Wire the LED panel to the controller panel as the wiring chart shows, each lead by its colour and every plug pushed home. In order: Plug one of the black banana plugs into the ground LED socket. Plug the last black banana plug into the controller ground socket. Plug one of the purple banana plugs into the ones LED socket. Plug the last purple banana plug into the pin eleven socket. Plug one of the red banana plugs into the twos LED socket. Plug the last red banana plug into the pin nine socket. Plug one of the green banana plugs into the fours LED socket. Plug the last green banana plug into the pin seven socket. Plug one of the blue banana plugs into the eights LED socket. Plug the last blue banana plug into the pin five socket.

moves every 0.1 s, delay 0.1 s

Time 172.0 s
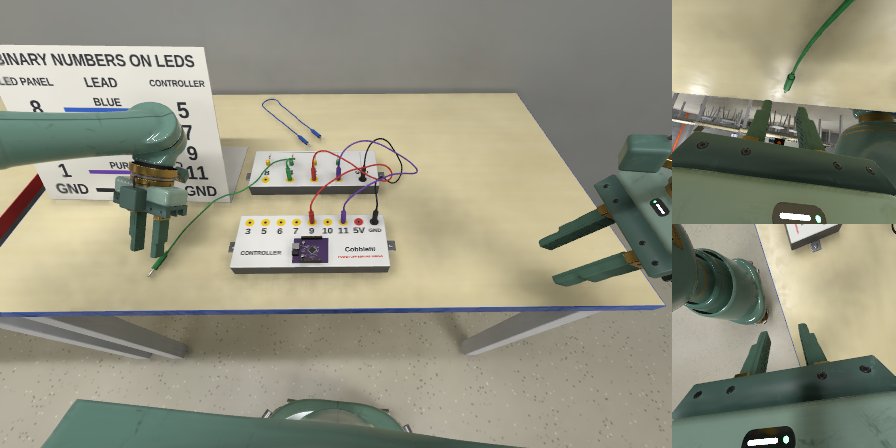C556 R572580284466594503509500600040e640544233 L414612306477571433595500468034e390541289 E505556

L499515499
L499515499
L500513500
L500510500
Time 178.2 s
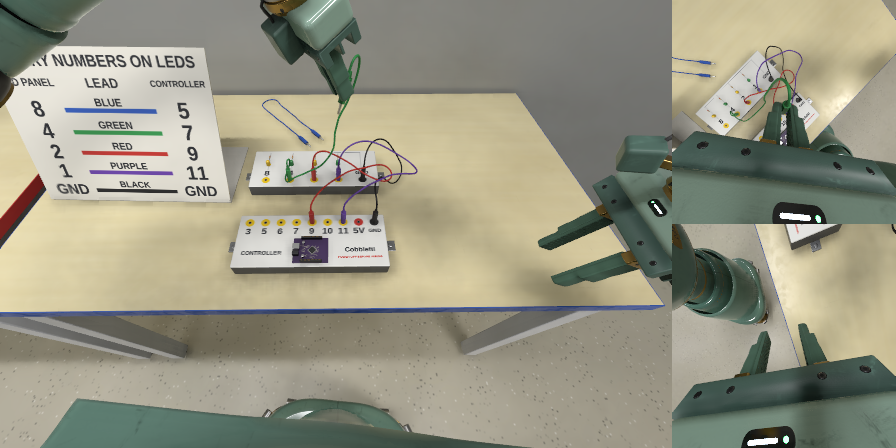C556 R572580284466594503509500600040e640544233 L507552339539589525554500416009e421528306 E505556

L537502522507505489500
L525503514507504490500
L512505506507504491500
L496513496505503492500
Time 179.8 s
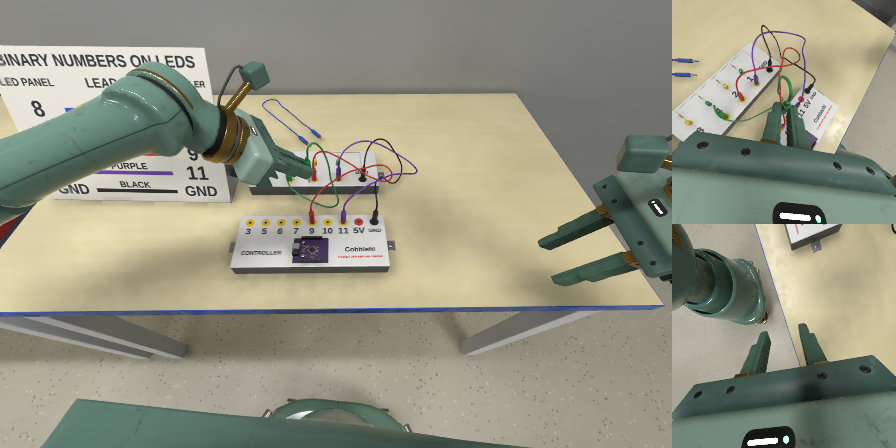C556 R572580285466594503509499600040e640544233 L488583329563570533546501411009e389560284 E505556

L487533492
L492534495
L495532497
L498526498
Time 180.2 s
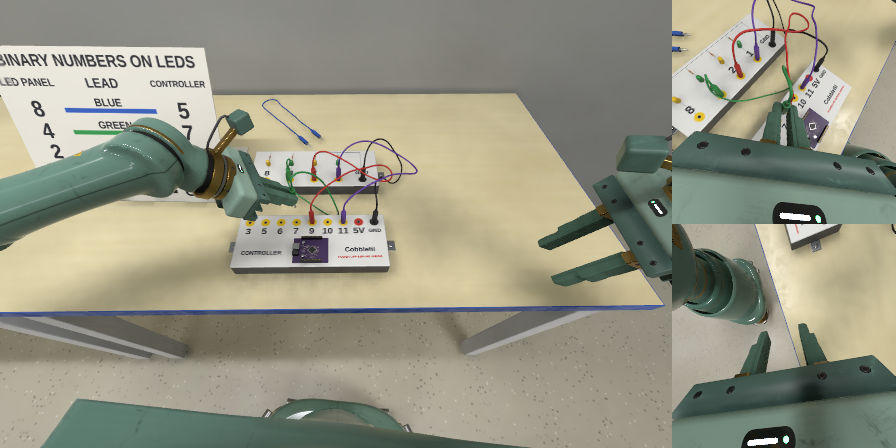C556 R572580285466594503509500600040e640544233 L482597326563570533545501411009e384564275 E505556

L499519498
L499510499
hold
hold
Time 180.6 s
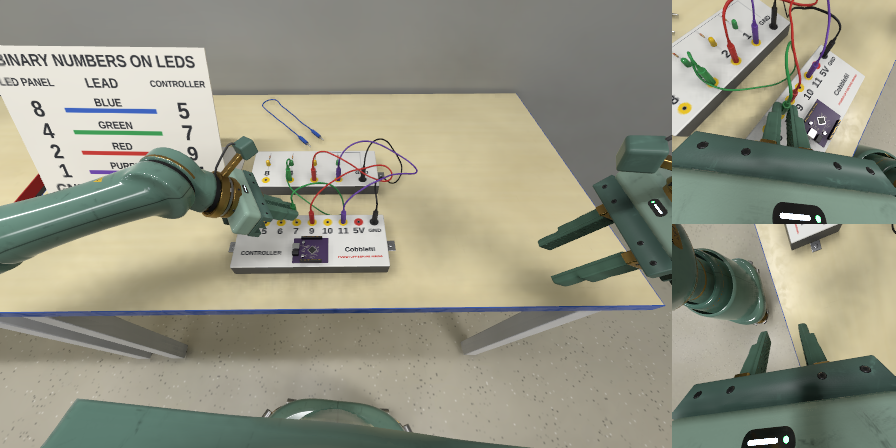C556 R572580285466594503509499600040e640544234 L481606325563570533546501411009e384567273 E505556

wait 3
L500499500
hold
L500499500
hold
hold
L501500500
L501502500
L500503500
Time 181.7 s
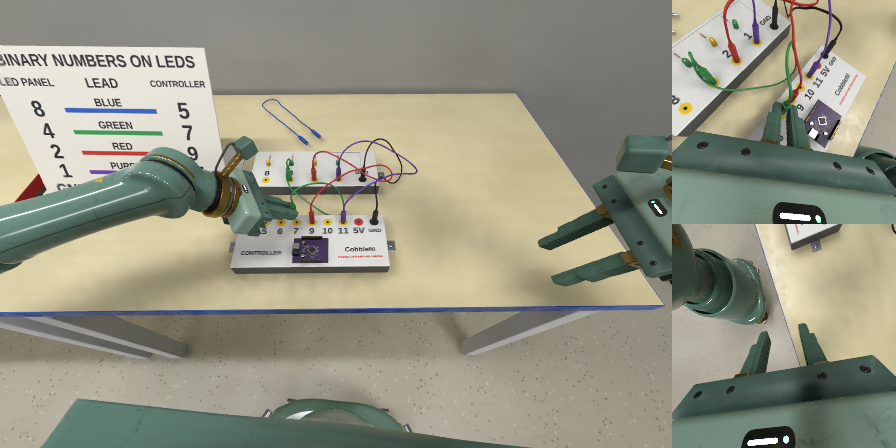C556 R572580285466594503509499600040e640544234 L481606326563570533546501411009e384567273 E505556

L500503500
L500503500
L500503499
L500503499
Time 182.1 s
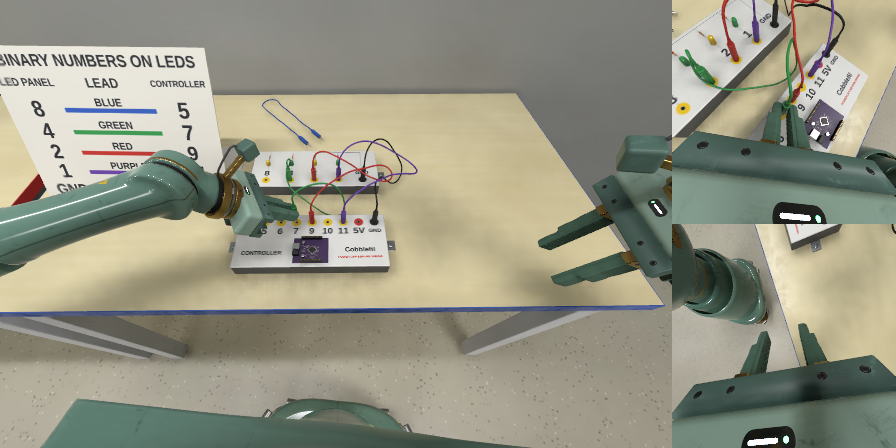C556 R572580285466594503509499600040e640544234 L482607326563570533546501411009e384568273 E505556

L500502499
hold
hold
hold
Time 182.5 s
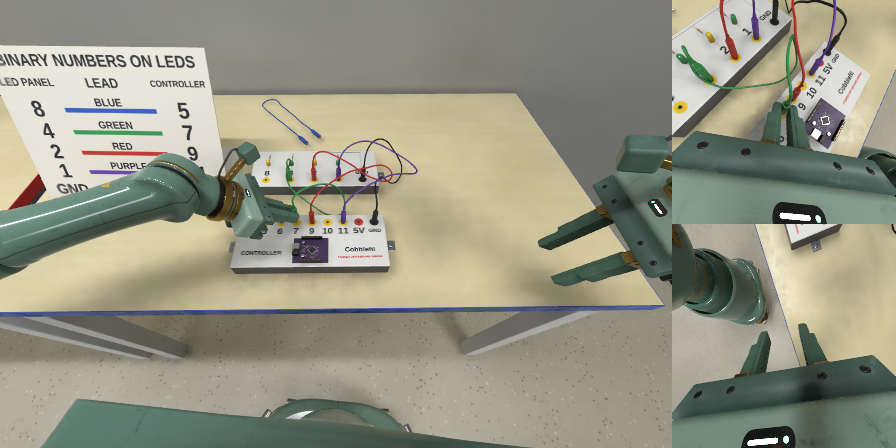C556 R572580285466594503509500600040e640544234 L482608326563570533546501411009e384569273 E505556

L500501500
L500502500
L500503500
L500505500
L500506500
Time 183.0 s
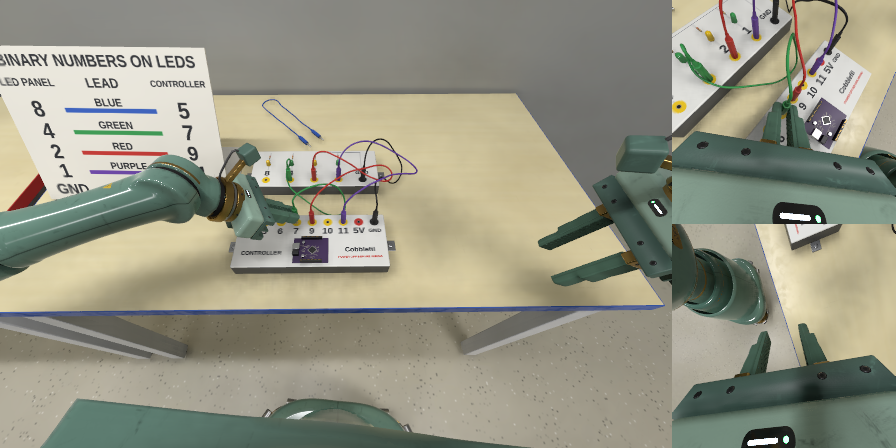C556 R572580285466594503509499600040e640544234 L482609326563570533546501411009e384569273 E505556

L500506500
L500506500
L500506500
L500507500
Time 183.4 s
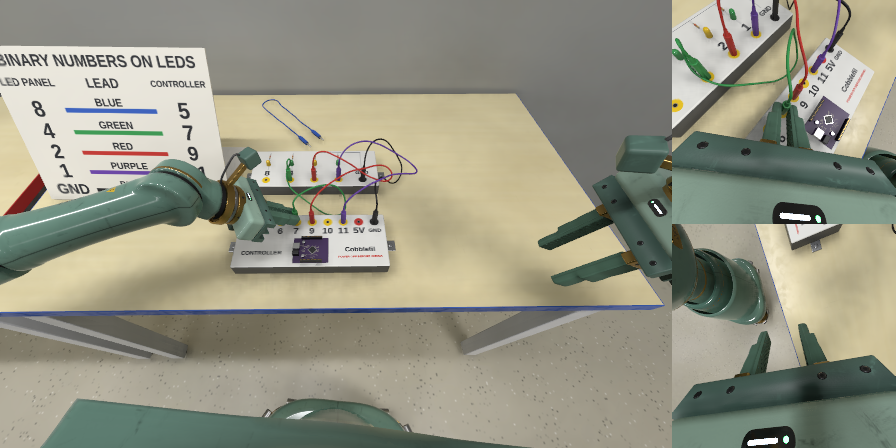C556 R572580285466594504509499600040e640544234 L482611326563570533546501411009e384570273 E505556

L500508500
hold
hold
hold
hold
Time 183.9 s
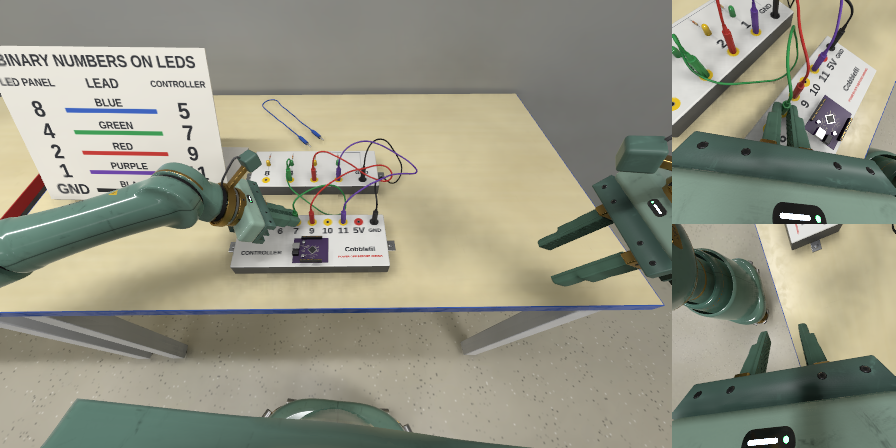C556 R572580285466594504509499600040e640544234 L482612326564570533546501411009e384570272 E505556

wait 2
L500503500
L500501500
L500499500
hold
L501498500
hold
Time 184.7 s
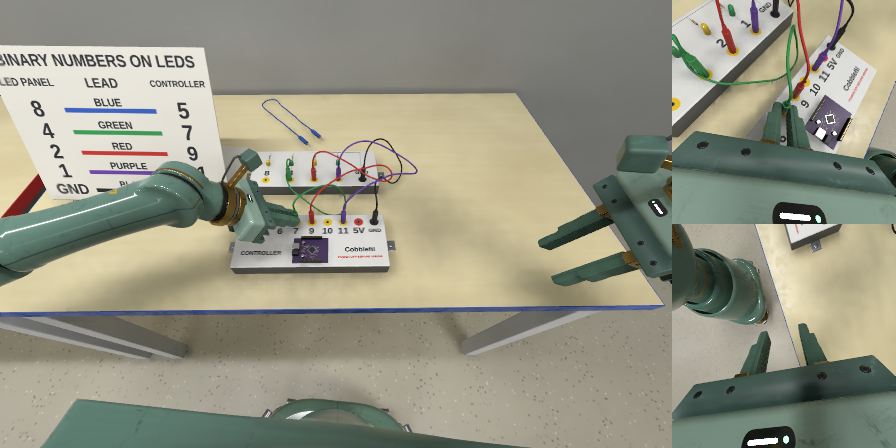C556 R572580285466594503509499600040e640544234 L482612326563570533546501411009e384570272 E505556

hold
L500498500500500499519
hold
L500499499
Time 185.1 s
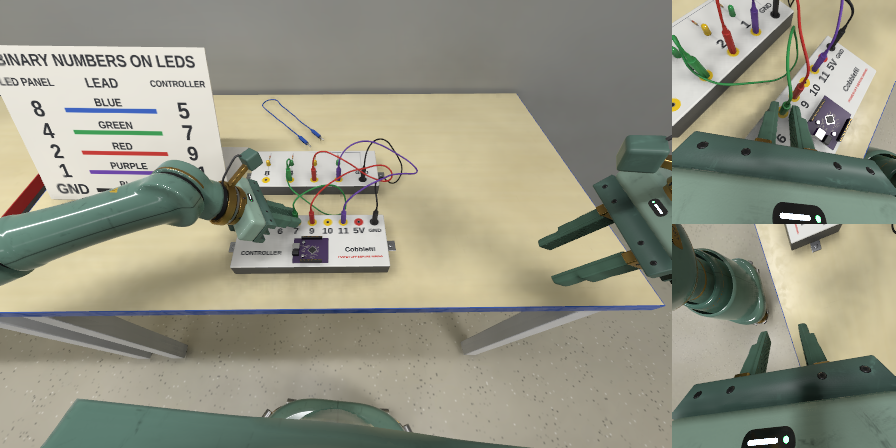C556 R572580285466594503509499600040e640544234 L482611326563570533546500411028e385570273 E505556

hold
R502500498500501500500 L499499499
R505499496499503499500 L496496498
R509499494498507499500 L493493497
R513499492497510499500 L491490496
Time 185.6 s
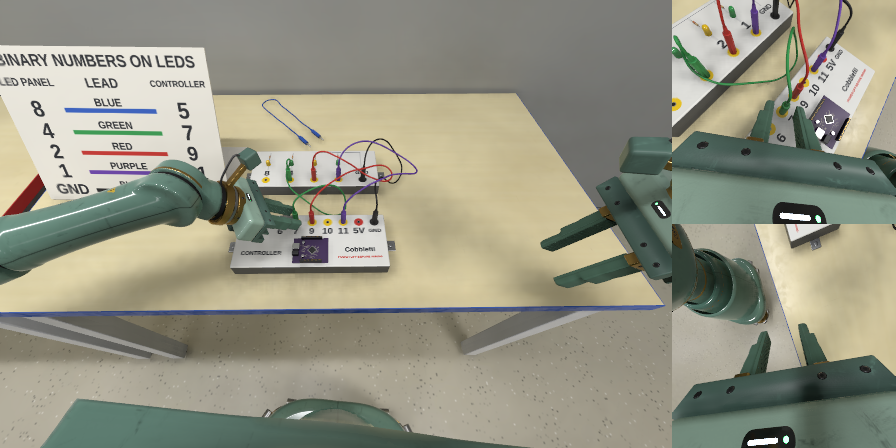C556 R573580284466594504511500599040e640543232 L481611325563570533546500411028e384569272 E505556

R517498489496512498494 L489487494
R520498487496514497500 L486485492500501501500
R522498486495516497500 L485485491500503503500
R523498485495516497500 L486486491499505504500
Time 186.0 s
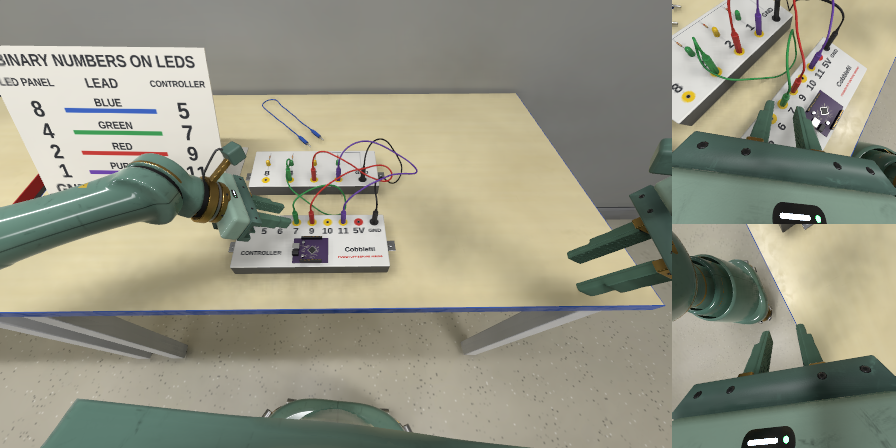C556 R580580280470595504528504596034e641536223 L476606323563570532545500411028e380565269 E505556

R524497485495516497500 L486487491498507505506
R523497485495516497500 L485487491498507506500
R522497485495516498500 L484486490499507506500
R522497484495516498500 L485486489499507506500
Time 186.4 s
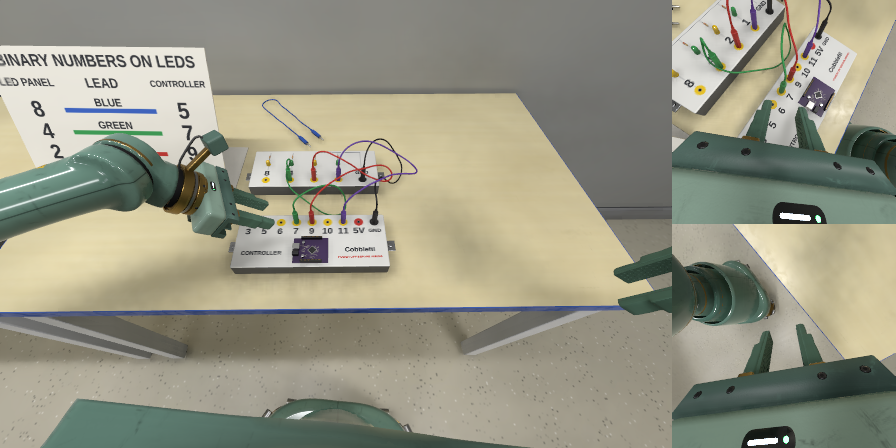C556 R589579274475597504550509586034e640526210 L470600320560575526538502407034e376558267 E505556

R522497484495516497500 L484486489498507506500
R522497485495516497500e491485479 L484486490498507506500
R521498485495516497500 L483486491498507506500
R522498485495516497500 L484487491499507506500
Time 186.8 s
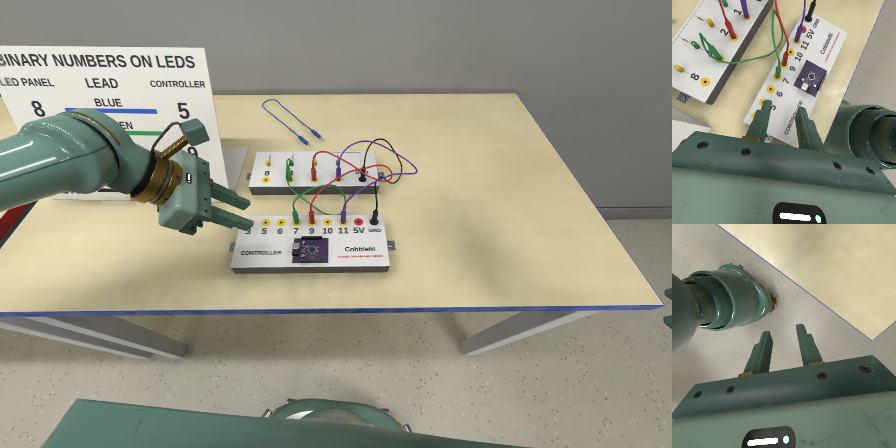C556 R598578268479598503569513571034e636518200 L464594315556581519528503404034e373552265 E505556

R522499485494516497500 L484488490499506506500
R522499485494516497500 L484487490498506506500
R523498484495516497500 L484487490498507506500
R523497484495516497500 L484487490498507506500
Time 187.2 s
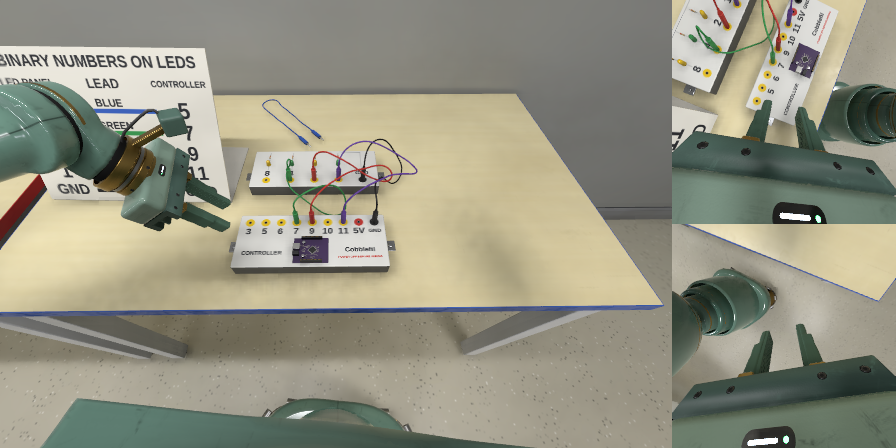C556 R607577262483599500584515552034e631512193 L457589311550586512519503402034e371547262 E505556

R522497484495515497500 L483488489498507506500
R522497484495515497500e489490490 L483489489499507506500
R523497484495516497500 L483490490499506505500
R523498484495516497500 L485491491498506505500
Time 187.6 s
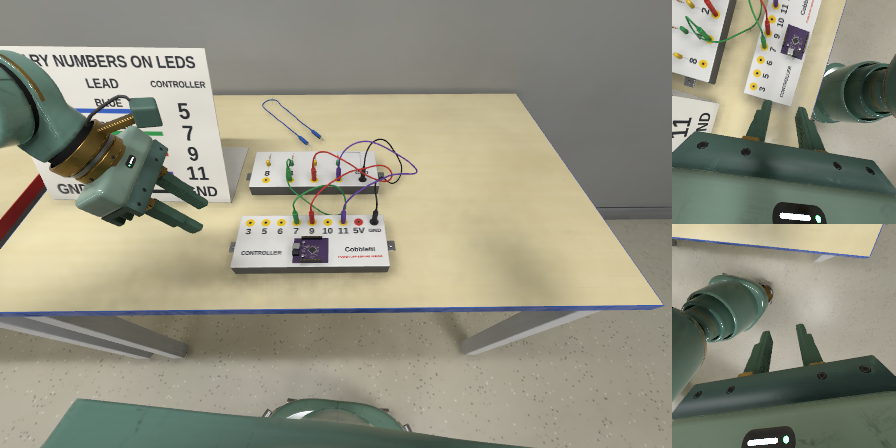C556 R616576256486599496594514530034e626506188 L450584307544590506508502400034e370544260 E505556

R522499484495516497500 L487492493499505504500
R522499484495516497500 L490494494499503503500
R522498484495516497500 L494496496499502502500
R522498484495516497500e494492499 L497498499
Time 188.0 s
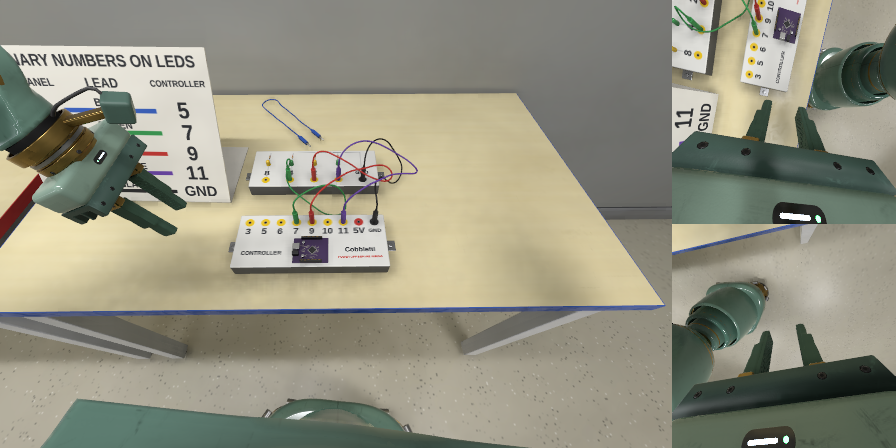C556 R626575249489599492599512507034e622501185 L444580303539592502502501400034e369541257 E505556

R521497485495516497500
R521497485495516497500
R522497485494516497500
R522498486495516497500
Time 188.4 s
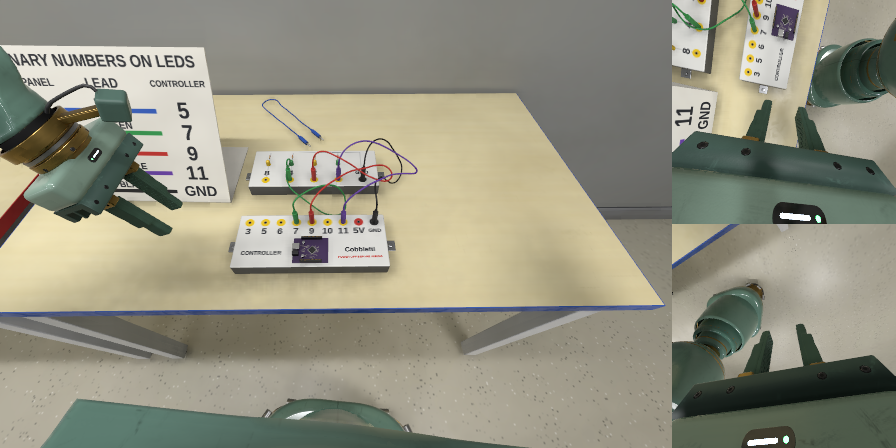C556 R635574243490599488598507482034e620497185 L444580303538592501501500400034e369541257 E505556

R521498486495515497500
R519497486496513497500
R515497489496511498500
R511498492497508498500
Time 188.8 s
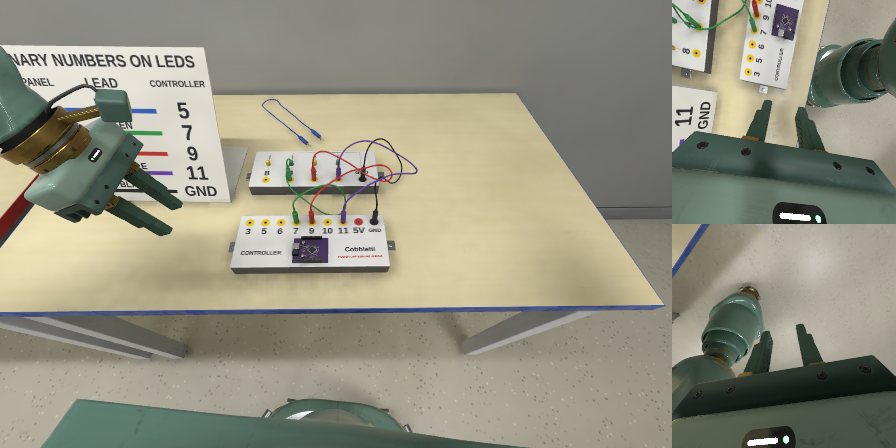C556 R644573238491598483592502461034e618494187 L444580303538592501501500400034e369541257 E505556

R507499495498505499500
Re500502498
hold
hold
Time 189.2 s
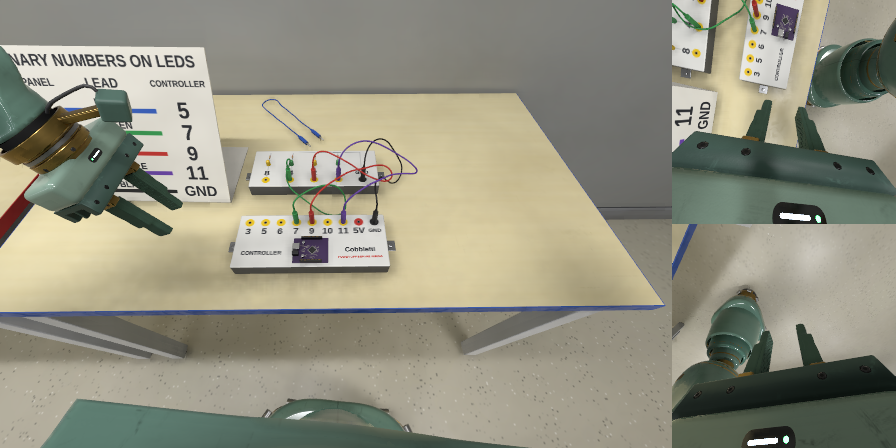C556 R647573236491598481588499453034e618493188 L444580303538592501501500400034e369541257 E505556

hold
B501500502
B503501507
B506501514
